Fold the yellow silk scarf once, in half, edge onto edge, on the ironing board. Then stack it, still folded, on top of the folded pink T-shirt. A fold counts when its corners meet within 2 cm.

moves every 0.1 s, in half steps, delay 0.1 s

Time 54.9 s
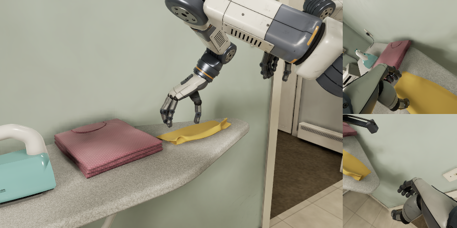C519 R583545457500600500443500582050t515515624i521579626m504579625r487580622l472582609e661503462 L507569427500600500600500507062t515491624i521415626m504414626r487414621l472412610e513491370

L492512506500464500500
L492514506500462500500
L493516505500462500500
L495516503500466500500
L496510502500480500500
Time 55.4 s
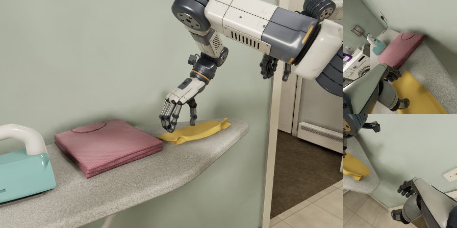C519 R583545457500600500443500582050t515515624i521579626m504579625r487580622l472582609e661503462 L505572429500600500592500539062t515491624i521415626m504414626r487414621l472412610e516494380

hold
hold
L500498500500500500500
hold
L500502500
L500508500500496500500
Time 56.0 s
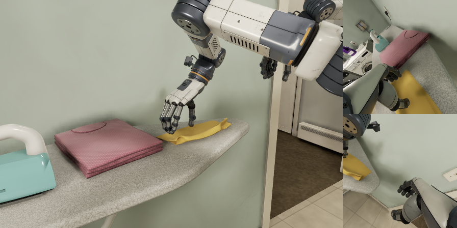C519 R583545457500600500443500582050t515515624i521579626m504579625r487580622l472582609e661503462 L504573429500600500588500547062t515491624i521415626m504414626r487414621l472412610e515496382

L502516501500490500500
L500516500501490498500
L498512499501492498500
hold
hold
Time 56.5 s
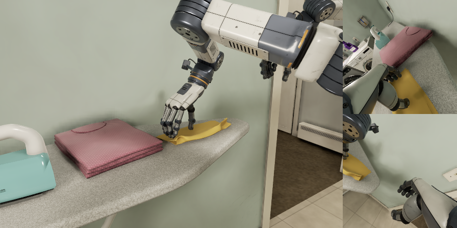C519 R583545457500600500443500582050t515515624i521579626m504579625r487580622l472582609e661503462 L504576429500600500585500552062t515491624i521415626m504414626r487414621l472412610e515499383

hold
L500504500
hold
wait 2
R500502500 L500500500500498500500
R500506500e500508500 Le498508499
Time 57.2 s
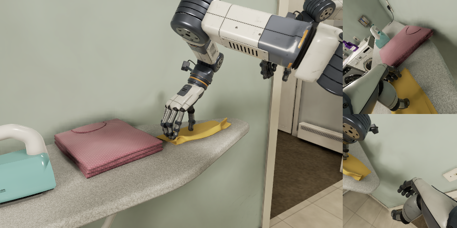C519 R583545457500600500443500582050t515515624i521579626m504579625r487580622l472582609e661503462 L504577429500600500585500553062t515491624i521415626m504414626r487414621l472412610e515500383

R500514500e500516500 L502500501e500514497
R500522500e500522500 Le501514496
R500528500e500526500 L500498500e502514494
R500532500e500532500 Le502518491
R500536500e500536500 Le502520491
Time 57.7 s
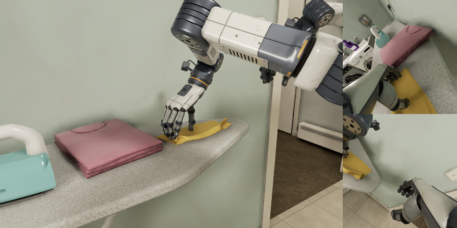C519 R583550457500600500443500582050t515515624i521579626m504579625r487580622l472582609e661507462 L504577429500600500584500554062t515491624i521415626m504414626r487414621l472412610e515503382

R500538500e500538500 Le504522493
R500540500e500540500 Le504522493
R500538500e500540500 Le504524493
R500536500e500538500 L500500500499500502500e505522494
R500532500e500534500 Le505520494
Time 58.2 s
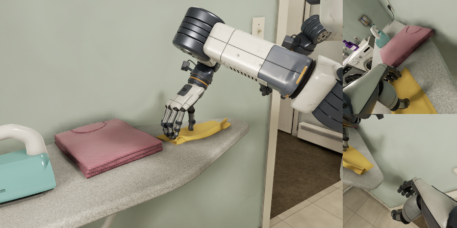C519 R583560457500600500443500582050t515515624i521579626m504579625r487580622l472582609e661518463 L504577429500600500584500554062t515491624i521415626m504414626r487414621l472412610e515509380

R500528500e500528500 L500500500e504518495
R500522500e500522500 Le501514496
R500518500e500516500 Le503510497
Re500510500 L500502500
hold
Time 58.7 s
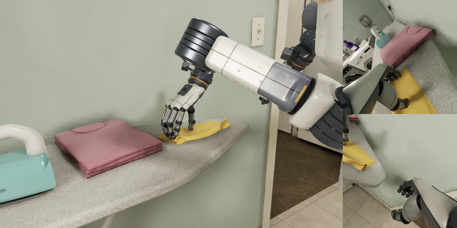C519 R583567457500600500443500582050t515515624i521579626m504579625r487580622l472582609e661525462 L504577429500600500584500554062t515491624i521415626m504414626r487414621l472412610e516513379

hold
hold
L500504500
L500510500500504500500
L500514503500506500500
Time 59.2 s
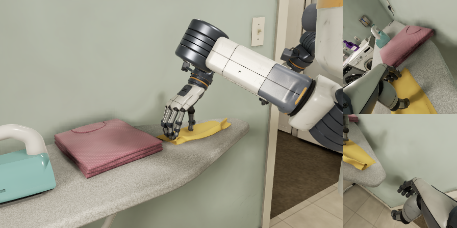C519 R583567457500600500443500582050t515515624i521579626m504579625r487580622l472582609e661525462 L504577429500600500585500553062t515491624i521415626m504414626r487414621l472412610e516513379

L500514503
L502512501m501500500
L499510502
hold
L499508502t501501500
hold
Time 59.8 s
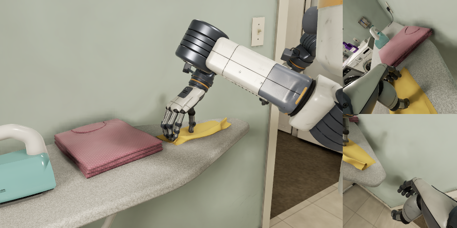C519 R584567457500600500443500582050t515515624i521579626m504579625r487580622l472582609e661525462 L504578429499600500586501552062t514491624i521415626m504414625r487414621l472412610e516514379

hold
Lm501501501
hold
L502508501500500500500t501499500r500505500l500505500
L503508503t501492500i500503500m500502500r500506500
L505508504t501485499i500507499m500504499
L505508504t501481498i500510499m500506499
L505508504t501482498i500509500m500507500r500503500l500502500
L505506504t501485498i500509500m500507500r500505500l500505500
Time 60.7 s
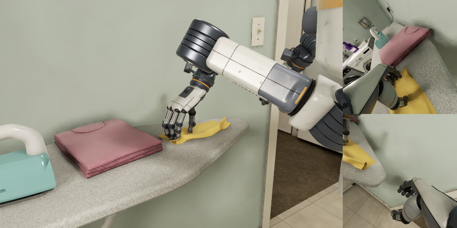C519 R583567457500600500443500582050t515515624i521579626m504579625r487580622l472582609e661525462 L505578430499600500586501552048t515482624i521420625m504417624r487420621l472417610e517513379

L507506504t501490498i500510499m500508500r500507500l500507500
L507508504t501493499i500511499m500508500r500507500l500507500
L507508504t500495499i500509498m500507499r500506500l500506500
L509508505t500496500i500508499m500506500r500505500l500505500
L509508505t500500501i500505500r500504500l500505500
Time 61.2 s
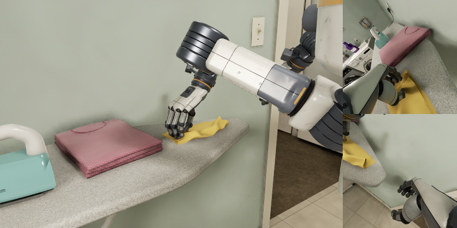C519 R583567457500600500443500582050t515515624i521579626m504579625r487580622l472582609e661525462 L506578430498600499586502552022t516465621i521429625m504427624r487429622l472426610e517514380

Lt499504502i500503501r500504500l500504500
Lr500504500l500504500
Lt499505501m500503500r500504500l500503500
Li500502500l500503500
Lt500504501i500501500
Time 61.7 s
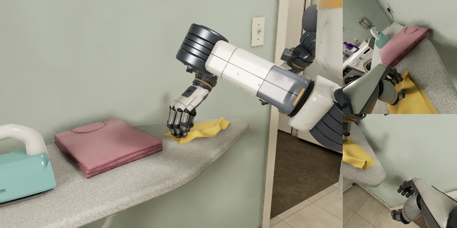C519 R583567457500600500443500582050t515515624i521579626m504579625r487580622l472582609e661525462 L507578431498600500585502552022t516467623i521431625m504430625r487434622l472432610e517515381

hold
Lt500503501
hold
L500508500i500501500m500500501
L498508499t500505501i500499500m500499501r500497500l500497500
L495508496t500509500i500496500m500496500r500492500l500491500
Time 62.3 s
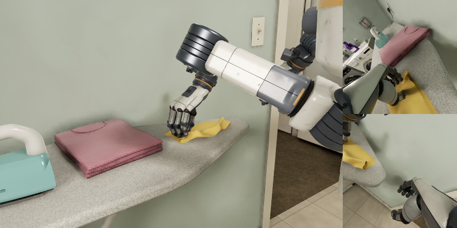C519 R583567457500600500443500582050t515515624i521579626m504579625r487580622l472582609e661525462 L507578431498600500586502552024t515470624i521431625m504431625r487436622l472434610e517515381

L493506496t500510500i500495500m500494500r500490500l501490500
L491506495t500512501i500491501m500491501r500490500l501490500
L491506495t500511501i500491501m500491501
L492506494t500511501i500488501m500490501r500494500l500494499
L492506494t500510500i500489500m500491501
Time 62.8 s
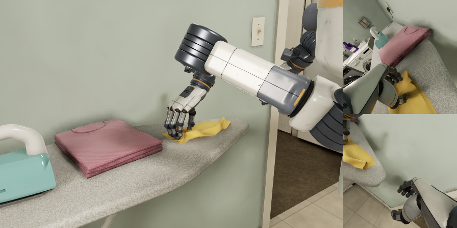C519 R583567457500600500443500582050t515515624i521579626m504579625r487580622l472582609e661525462 L505578430499600500586501552039t515481624i521427625m504426625r487424622l473422610e516515379

L492506494t500510500i500489500m500491501r500495500l500495500
L491506495t500509499m500493500l500497500
L493506496t500510500i500499500m500493500r500496500l500497500
L494506495i500502500l500498500
L494504495t500509500i499500500m500493500r500496500l500496500
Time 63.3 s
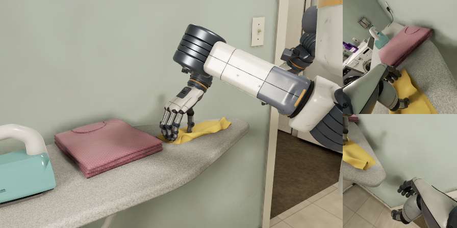C519 R583567457500600500443500582050t515515624i521579626m504579625r487580622l472582609e661525462 L503578429499600500586501552061t515491624i521414625m504415625r487418622l473416609e515515378

L494506495i500499500
L493506496m500496500
Lt500498500i500502500m500499500r500504500l500504500
Lt500489500i500504500m500503500
Lt501482500i500507500m500505500
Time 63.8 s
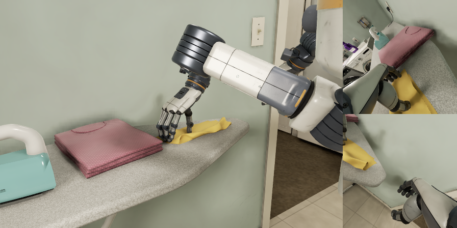C519 R583567457500600500443500582050t515515624i521579626m504579625r487580622l472582609e661525462 L502579428499600500586501552070t515497624i521415625m504410625r487414622l472412609e514515377

Lt501479499i500508500m500506500l500501500
Lt501485499m500505500r500502500l500502500
Lt501491499i500505499m500505500r500505500l500505500
Li500504500m500505500r500507500l500507500
Lt500499500r500506500l500506500
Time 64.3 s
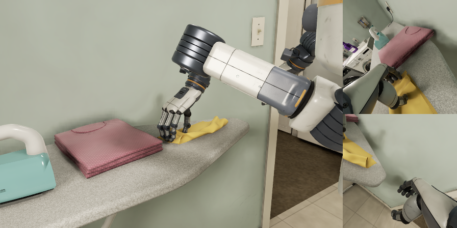C519 R583567457500600500443500582050t515515624i521579626m504579625r487580622l472582609e661525462 L502578428499600500586501552046t515481624i521423625m504417625r487420622l472419609e514515377

Lm500504500r500505500l500504500
Li500502500l500503500
R493502499500498500500t500497500i500502500m500503500r500502500l500502500 Lt500500501r500503500l500503500
R458506501505486504500 L498504499501500496500
R422508504508474506500t500496500i500504500m500504500r500504500l500504500 L497502497504500493500m500501500e497494487
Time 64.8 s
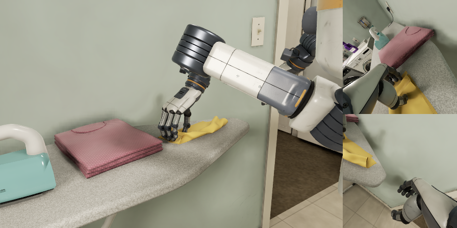C519 R583567457500600500443500582050t515515624i521579626m504579625r487580622l472582609e660525463 L502578428499600500586501552043t515481624i521426625m504421625r487428622l472425609e514515377

R409512504508468506500 L497500497505500491500m500502500r500502500l500501500
R411512502508468509500t501496500i500504500m500503500r500504500l501503500 L498500499505500491500l500502500
R419512498508470509500 L498500499505500491500i500501500
R426512496508470509500m500502500 L498500499505500491500r500501500
R430514494506474508500 L500500500504500493500
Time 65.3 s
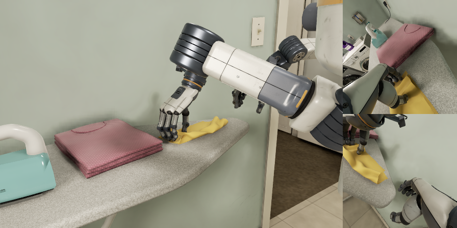C519 R563570458494600505425492565060t515509624i521585626m504584625r487585622l472588609e647529464 L501578428505600503586494551041t515481625i521427625m504423625r487430622l472428609e513515374

R435516494505480507500 L500500500502500494500i500501500m500501500
R442516492504482508500 L500500500504500495500
R449516490502482507500 L500500500504500495500
R471510494502488504500 Lt500499500l500501500
R490504500 Lt500510500i500487500m500490501r500483500l500484500
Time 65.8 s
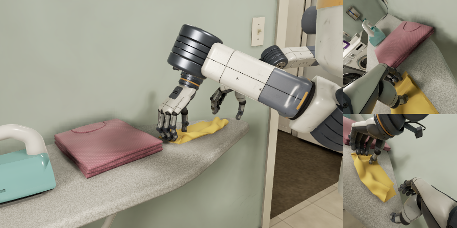C519 R545574456486599508413484547062t515508624i521585626m504585625r487586622l473588610e637533463 L501578427510599507585488551041t515481625i521427625m504424625r487431622l472429609e512515371

Lt500511500i500483500m500487501l501485500
L500502500i500482499m500487500
Li500487499m500490500
Lm500493500l500498500
Lr500499500
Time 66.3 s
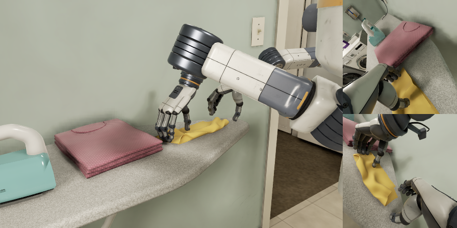C519 R542574456485599508412483544062t515508624i521585626m504585625r487586622l473588610e636534463 L502577428511599507585487551063t515491625i521412625m504414625r487415622l473414609e512515371

Li501498500l500498500
R498500499t500501500 Lt500497499i501502500m500500501r500504500l500503500
R492502488 L498486499497500503500t500496500i500506501m500504501r500505500l500505500
R485504475500498503500i500499500m500499500r500499500l500499500 L500462500494500508500t500496500i500507501m500505501r500505500
R482504468502496504500l499501500 L500458500495512509500t500496500i500507500r500503500l500502500
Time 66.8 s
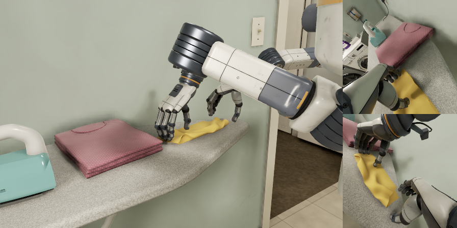C519 R541575454485598508412483544062t515509624i521585626m504585625r487586622l473588610e635534463 L501575428509599506585489551062t515489624i521412625m504413626r487418622l473417609e513514372

R482504465502496504500l500499500 L498470496498528506500m500505500
R479506465500496503500l500500499 L490482490498536506500i500505500m500505499l500501500
R479506465500496503500t500503500i500497500m500497500r500497500l500499500 L486486489498536506500t500498500i500502500m500502499
R488504477500496503500t500504500i499499500m500499500r500495500l500495500 L487488487499538504500t500499500i500502500m500502499
R495502491t500502500i500499500m500498500r500498500l500497500 L487490484499538504500t500496500i500502500m500501500
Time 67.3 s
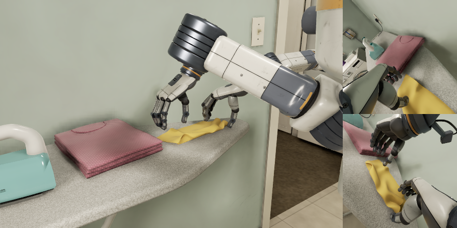C519 R536576446481598508411480541060t515509624i521584626m504584625r487585622l473587609e629534461 L500569426504600502595496530051t515486624i521419625m504420625r487420622l473418609e513511366

R498502499500500500500t500502500i500499500r500495500l500494500 L487492484499538504500t499500500i500501500
R500502500t500507500i500496500m500498500l500496500 L489494488499536504500e487516456
Rt499505500m500495500r500495500l500496500 L493496489499536504500t500502500
R500502500t499504500i500495500r500495500l500496500 L499498492501536506500
Rt500504500i500495500m500495500l500496500 L504498493502538504500
